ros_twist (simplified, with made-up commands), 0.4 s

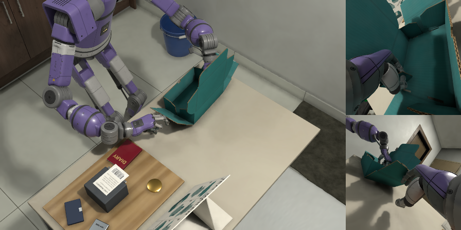R 520 -219 861, 38 55 -74, 41 61 67, 52, tips 15 13 124, 24 80 125, 7 80 125, -10 40 66. L 564 96 835, 12 8 -99, -60 80 -1, 0, tips 15 -35 107, 20 -49 107, 7 -46 60, -10 -43 56. Base. Camera 1220 -1008 2246, -39 49 -78, 80 60 -3

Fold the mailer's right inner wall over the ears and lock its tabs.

right_twist: {linear: {x: 0.000, y: 0.000, z: 0.001}, angular: {x: 0.00, y: 0.00, z: 0.00}}
right_gripper: {position: 0.052}
right_thumb: {thumb_x: 0.000, thumb_y: 0.000, thumb_z: 0.000}
right_index: {index_x: 0.000, index_y: 0.000, index_z: 0.000}
right_middle: {middle_x: 0.000, middle_y: 0.000, middle_z: 0.000}
right_ring: {ring_x: 0.000, ring_y: 0.000, ring_z: 0.000}
left_twist: {linear: {x: 0.002, y: -0.004, z: 0.001}, angular: {x: 0.13, y: 0.14, z: 0.02}}
left_gripper: {position: 0.000}
left_thumb: {thumb_x: 0.000, thumb_y: 0.000, thumb_z: 0.000}
left_index: {index_x: 0.000, index_y: 0.000, index_z: 0.000}
left_middle: {middle_x: 0.000, middle_y: 0.000, middle_z: 0.000}
left_ring: {ring_x: 0.000, ring_y: 0.000, ring_z: 0.000}
cmd_vel: {linear: {x: 0.000, y: 0.000}, angular: {z: 0.000}}
